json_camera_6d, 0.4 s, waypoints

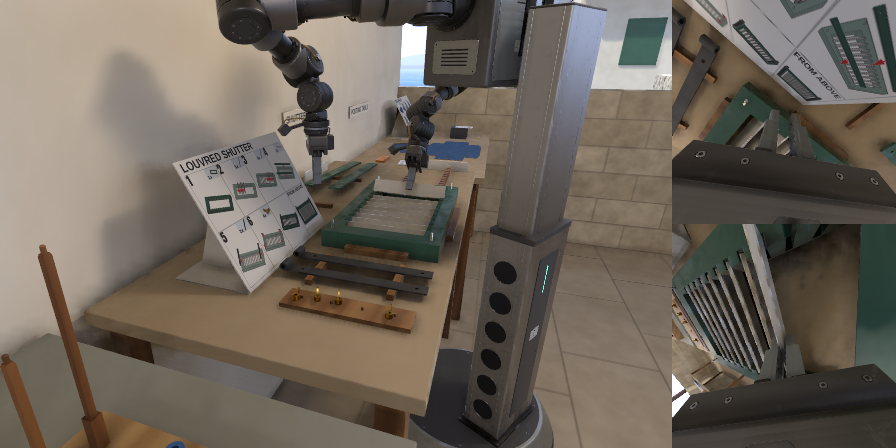R 241 -121 1346, -21 96 -19, 28 25 93, 7. L -51 -123 1099, 0 93 36, -14 -36 92, 15. Base. Camera 446, 0 -93 -37
{"right": {"position": [0.241, -0.121, 1.346], "rotation": [-0.935, -0.144, 0.323, 0.282, 0.250, 0.926], "gripper": 0.007}, "left": {"position": [-0.051, -0.123, 1.099], "rotation": [-0.990, 0.054, -0.127, -0.138, -0.359, 0.923], "gripper": 0.015}, "base": [0.000, 0.000, 0.000]}

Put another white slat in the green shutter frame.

{"right": {"position": [0.238, -0.112, 1.345], "rotation": [-0.937, -0.127, 0.325, 0.287, 0.251, 0.924], "gripper": 0.000}, "left": {"position": [-0.051, -0.123, 1.099], "rotation": [-0.990, 0.055, -0.127, -0.138, -0.359, 0.923], "gripper": 0.015}, "base": [0.000, 0.000, 0.000]}
